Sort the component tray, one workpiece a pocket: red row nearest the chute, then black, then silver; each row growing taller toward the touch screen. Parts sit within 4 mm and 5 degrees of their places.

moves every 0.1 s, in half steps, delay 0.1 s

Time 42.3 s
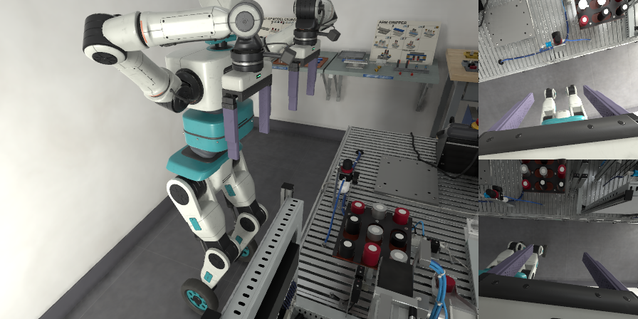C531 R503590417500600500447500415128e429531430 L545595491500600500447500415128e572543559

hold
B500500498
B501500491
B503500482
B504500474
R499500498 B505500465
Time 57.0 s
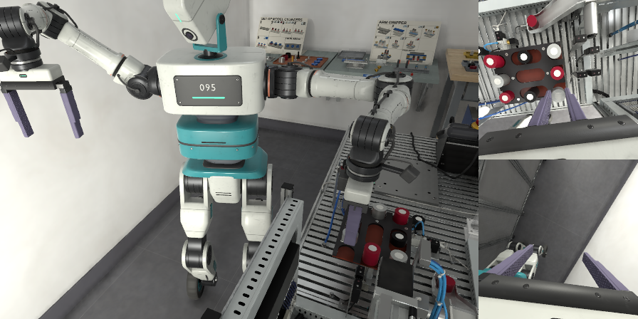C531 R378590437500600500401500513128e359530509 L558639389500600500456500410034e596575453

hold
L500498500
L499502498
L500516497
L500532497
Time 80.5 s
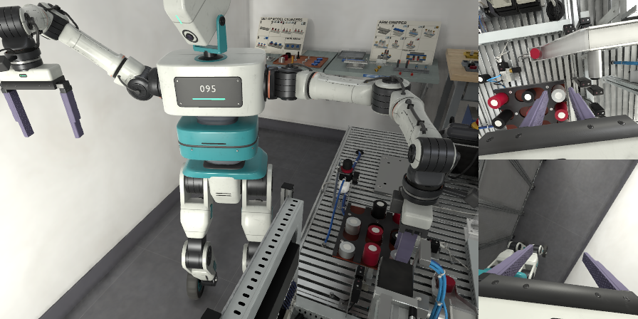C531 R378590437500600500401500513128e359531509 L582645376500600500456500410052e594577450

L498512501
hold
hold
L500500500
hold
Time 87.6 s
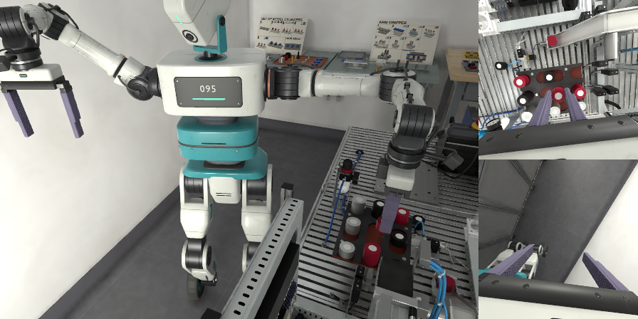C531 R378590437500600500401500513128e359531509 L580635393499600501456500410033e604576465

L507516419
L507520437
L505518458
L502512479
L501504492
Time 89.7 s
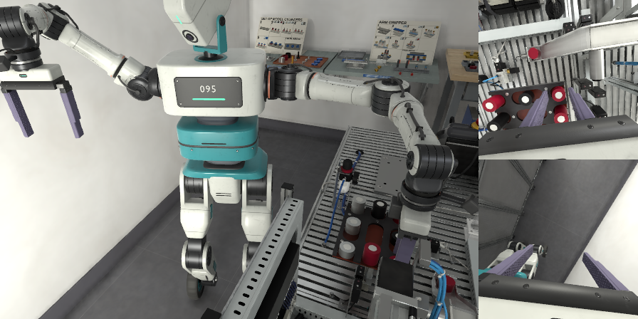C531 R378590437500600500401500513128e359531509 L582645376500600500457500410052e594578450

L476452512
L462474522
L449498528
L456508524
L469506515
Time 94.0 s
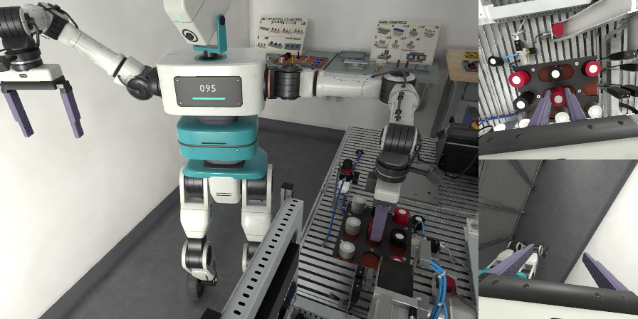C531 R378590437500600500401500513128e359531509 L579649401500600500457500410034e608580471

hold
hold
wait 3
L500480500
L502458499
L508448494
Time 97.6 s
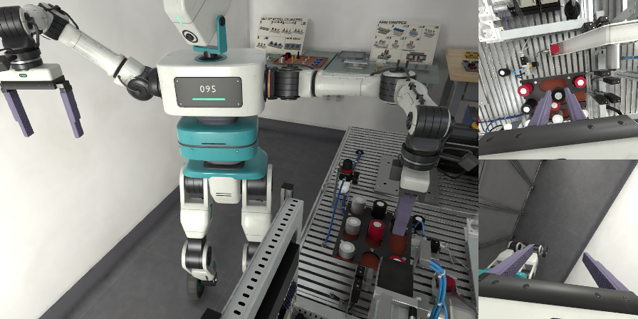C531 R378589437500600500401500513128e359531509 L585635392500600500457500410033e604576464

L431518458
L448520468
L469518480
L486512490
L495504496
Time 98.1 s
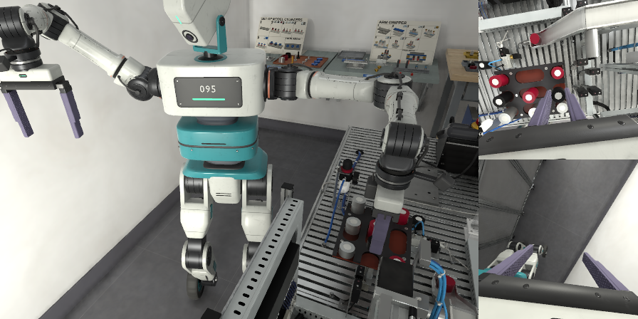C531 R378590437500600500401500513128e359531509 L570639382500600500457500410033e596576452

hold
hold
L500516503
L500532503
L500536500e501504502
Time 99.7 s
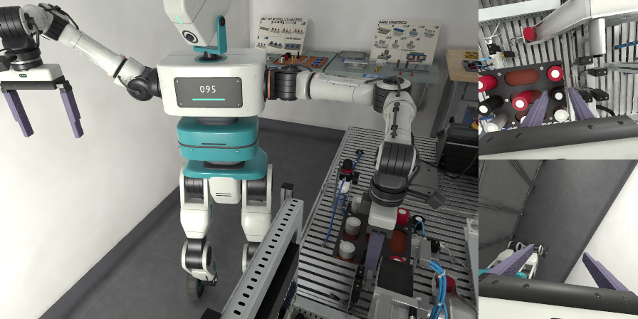C531 R378590437500600500401500513128e359531509 L570649382500600500457500410052e596578452

L501456502
L512446514
L526452530
L550470550
L568490569
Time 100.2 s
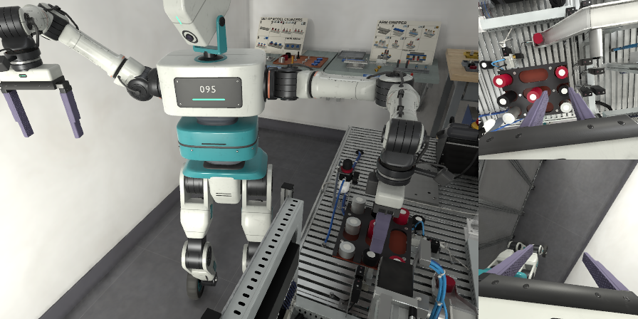C531 R378590437500600500401500513128e359531509 L574638387500600500457500410052e598575456

L575502579
L573504580
L572504579
L572504574
L556506559
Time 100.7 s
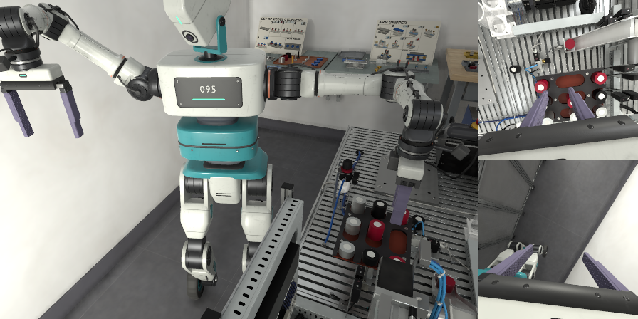C531 R378590437500600500401500513128e359531509 L594638408500600499457500410052e610580478

L536506538
L518504519
hold
hold
L500500500500500500500
hold
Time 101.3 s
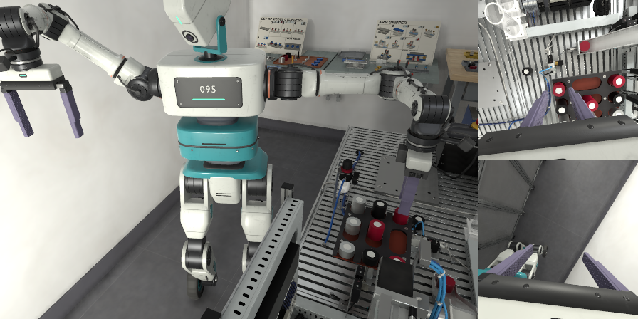C531 R378590437500600500401500513128e359531509 L601639415500600500457500410052e613583489

L502504499
L502518496
L502534496
L502542496
L502538499500500500472
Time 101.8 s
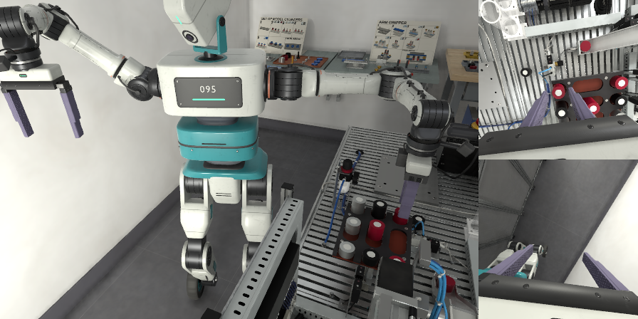C531 R378590437500600500401500513128e359531509 L601643415500600500457500410052e613583489

L500524500
L500510500
hold
hold
hold
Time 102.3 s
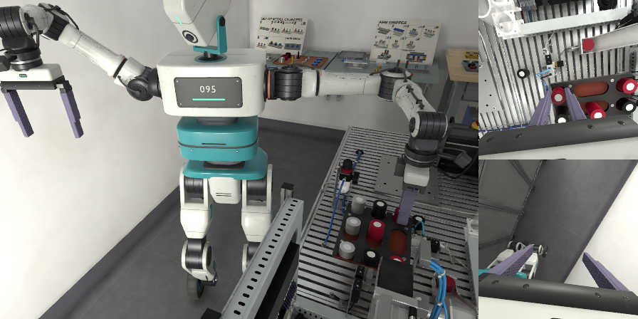C531 R378590437500600500401500513128e359531509 L601648415500600500457500410033e613583489

hold
L500476500
L499450498
L491436484
L484442463
L470472436e480476433
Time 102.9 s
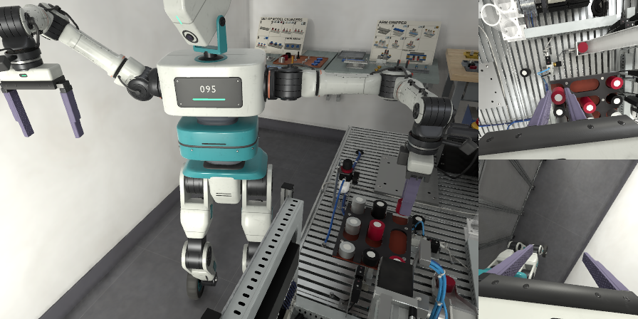C531 R378589437500600500401500513128e359531509 L600638412500600499457499410033e613582487

L459504417e472474422
L462518429
L476518451
L488512476
hold
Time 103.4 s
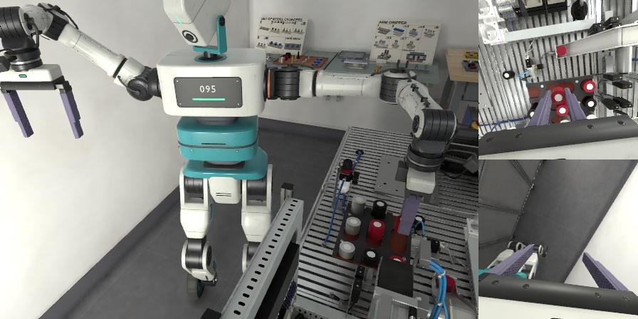C531 R378590437500600500401500513128e359531509 L592639396500600500457500410033e607578469

hold
L500500500
L500502500
L500518500
L502532499
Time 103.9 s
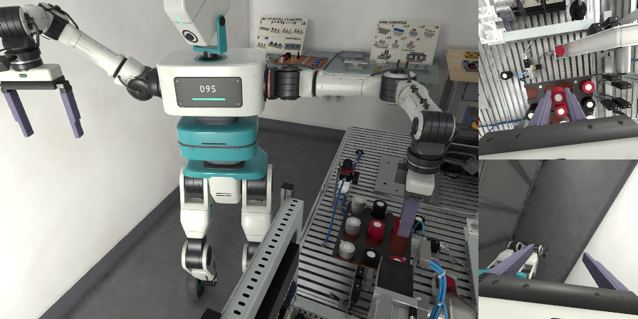C531 R378590437500600500401500513128e359531509 L592640395500600500457500410033e606578469

L500536500
L500532503
L500522503
L500514500500500500519
L499508498
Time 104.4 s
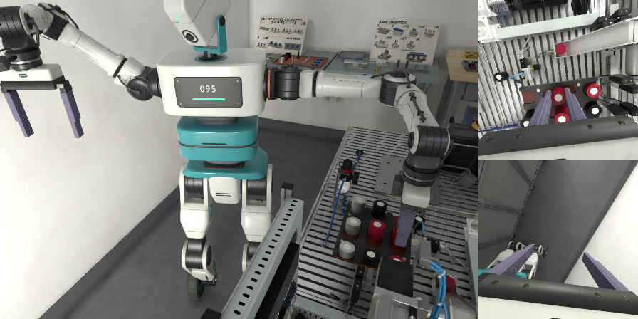C531 R378590437500600500401500513128e359531509 L592648396500600500457500410033e607580469

L499504498
hold
hold
hold
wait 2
L498478501
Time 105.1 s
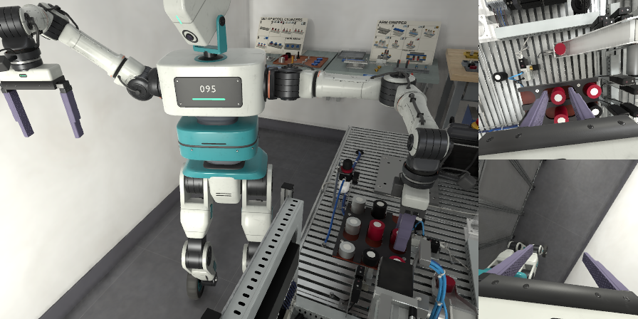C531 R378590437500600500401500513128e359531509 L592649395500600500457500410052e607580469

L497456502
L487446506
L476452512
L461474518
L450494526
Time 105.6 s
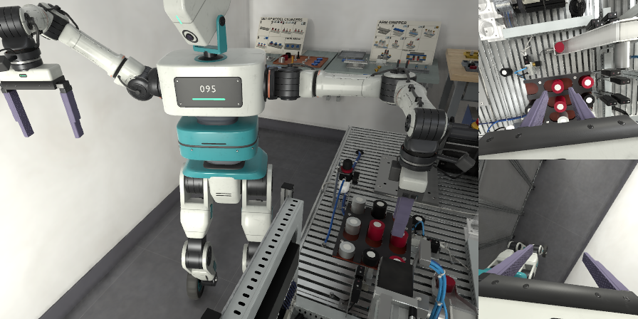C531 R378590437500600500401500513128e359531509 L588638397500600500457500410052e607578469

L456504524
L470506516
L484504509
hold
hold
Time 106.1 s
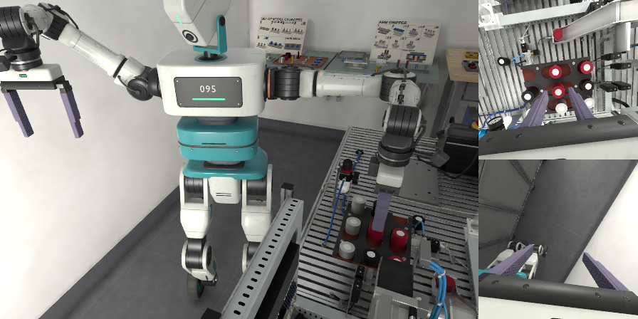C531 R378590437500600500401500513128e359531509 L579638402500600500457500410052e607578471

hold
L500520497
L500538497
L502544499
L501540502498500501471
L501526502
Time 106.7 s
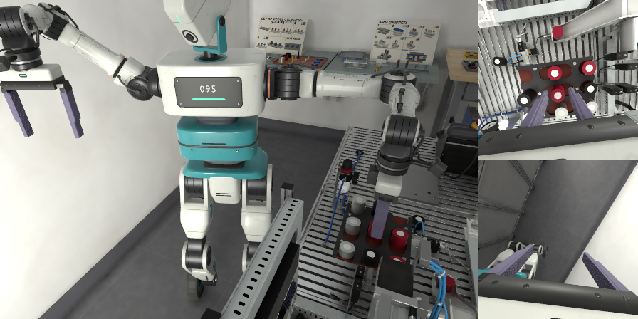C531 R378590437500600500401500513128e359531509 L579645401500600500457500410052e607580471

L500510500500500500500
L499502498
hold
hold
hold
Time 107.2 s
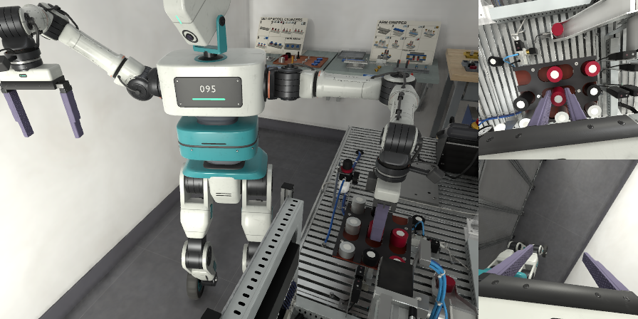C531 R378590437500600500401500513128e359531509 L579648401500600500457500410034e608581471

hold
L500476500e498488501
L502450499
L510436503
L525440514
L546462527
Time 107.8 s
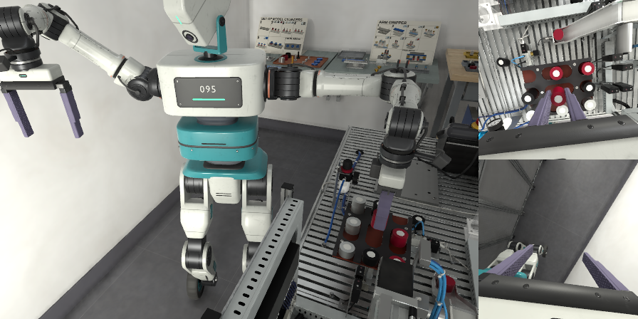C531 R378590437500600500401500513128e359531509 L581638402500600499457500410034e608578471

L564488538
L571508543
L569518542
L551522535
L533520523
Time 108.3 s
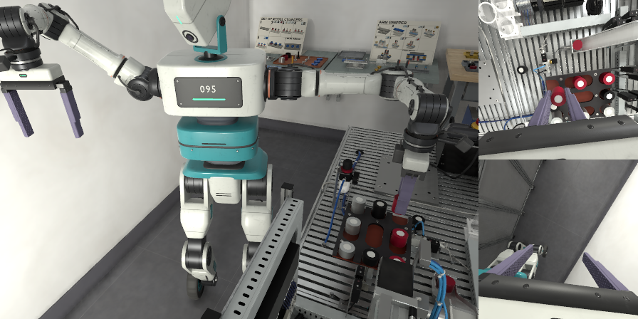C531 R378590437500600500401500513128e359531509 L598637412499600500457499410034e612581484

L517512510
hold
hold
hold
L500518500
L502536499
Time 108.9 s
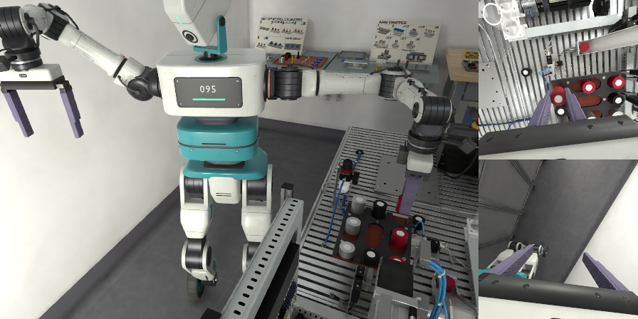C531 R378590437500600500401500513128e359531509 L601639415500600500457500410034e613582488

L502538499
L502530499
L501520502
L500512503500500500519
L498506501
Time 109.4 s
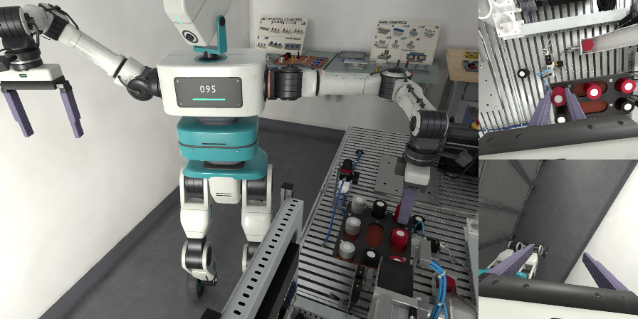C531 R378590437500600500401500513128e359531509 L601648414500600500457500410034e613583488

L500504500
hold
hold
hold
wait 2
L500478500
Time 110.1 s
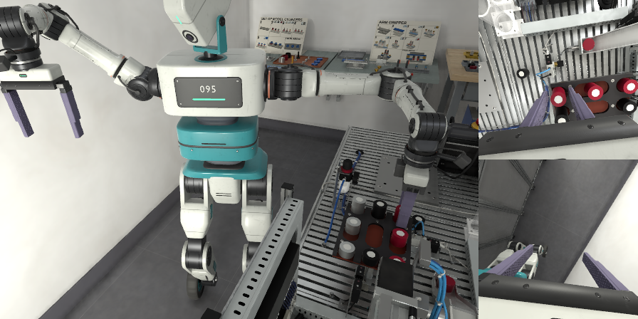C531 R378590437500600500401500513128e359531509 L601649415500600500457500410053e613583489

L501458502
L504448502
L509450506
L521470517
L537492528
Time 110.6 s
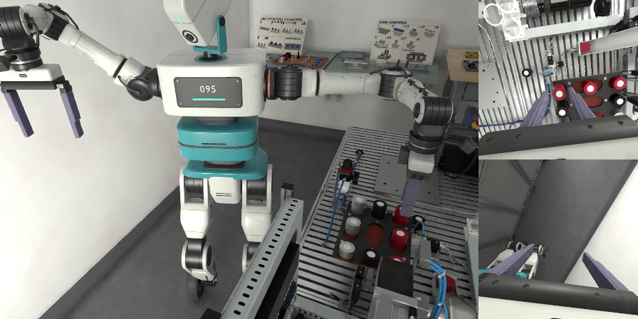C531 R378590437500600500401500513128e359531509 L602639415500600500457500410053e613583489

L548502537
L555510544
L559528546e502518548
L559548546e500522549
L557564543
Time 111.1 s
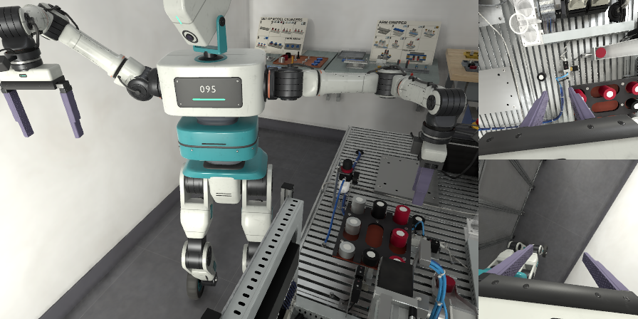C531 R378590437500600500401500513128e359532509 L615640426500600500457500410053e614586499

L555574540
L542576532
L528570519
L514556510
L504538502
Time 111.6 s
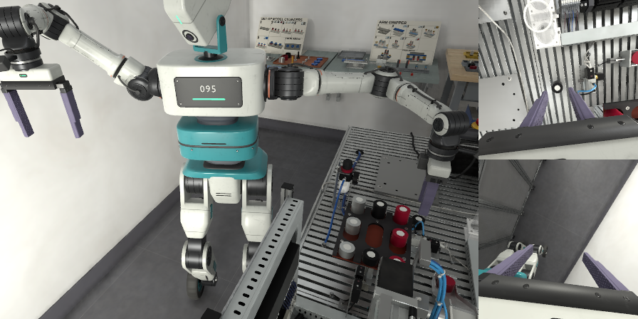C531 R378590437500600500401500513128e359531509 L627659435500600500456500410053e614588508

L500518500
hold
hold
hold
L497518500
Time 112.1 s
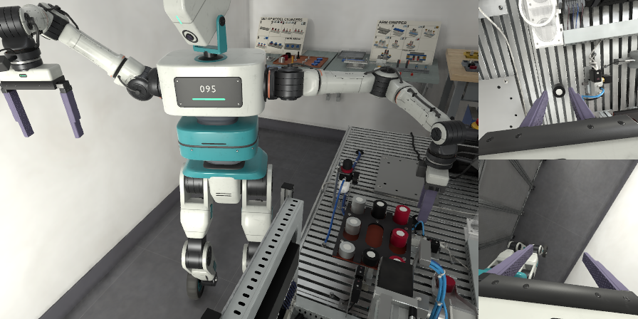C531 R378590437500600500401500513128e359531509 L628664436500600500457500410053e614588508

L496538498
L497544500e499506496
L500538503500500500471
L501524502
L500512500
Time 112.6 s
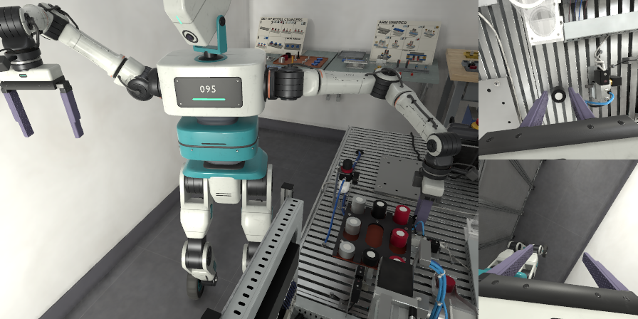C531 R378590437500600500401500513128e359531509 L628674436500600500457500410052e614588507

hold
hold
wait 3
L500484500
L500462500
L500440500
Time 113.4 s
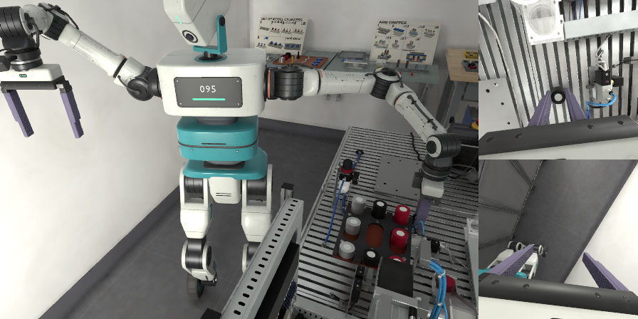C531 R378590437500600500401500513128e359531509 L628673436500600500456500410033e614588507

L497426500
L489422491
L476424483
L458426471
L445426463
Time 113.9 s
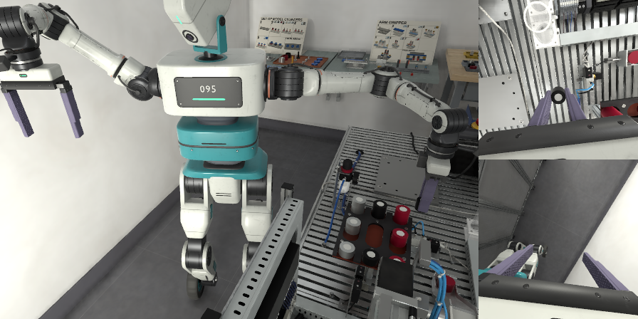C531 R378590437500600500401500513128e359531509 L625654434500600500457500410033e614588508

L436426457
L435430455
L433452454
L433478449
L434494451
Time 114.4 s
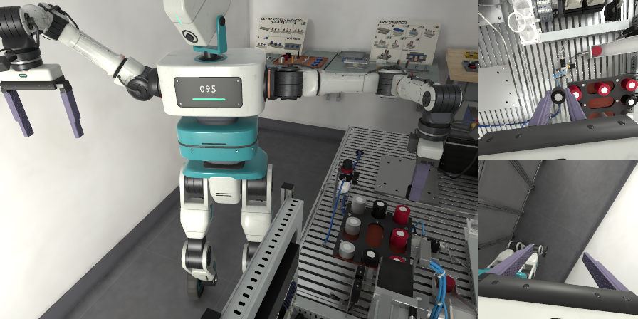C531 R378590437500600500401500513128e359531509 L608636422500600500457500410033e614584495

L434498451
L433498454
L435500455
L433508457e482484449
L436516457e481482452
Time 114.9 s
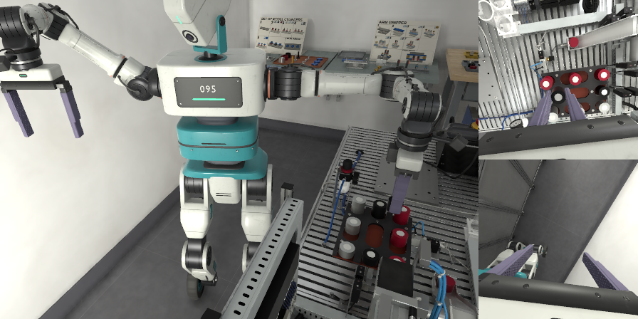C531 R378590437500600500401500513128e359531509 L590635409500600500457500410033e611580480

L453520467
L469520480
L484512491
hold
L500500500
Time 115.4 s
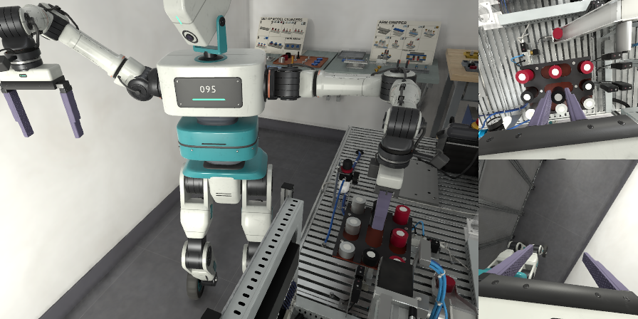C531 R378590437500600500401500513128e359531509 L579639401500600500457500410033e607578470

hold
L502502499
L503518500
L501534502
L500538500
L500532500
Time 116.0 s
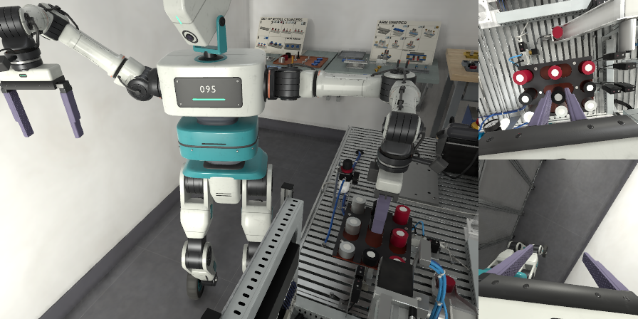C531 R378590437500600500401500513128e359531509 L579643401500600500457500410033e607579471

L500522500
L500512500498500501520
L500506500
hold
hold
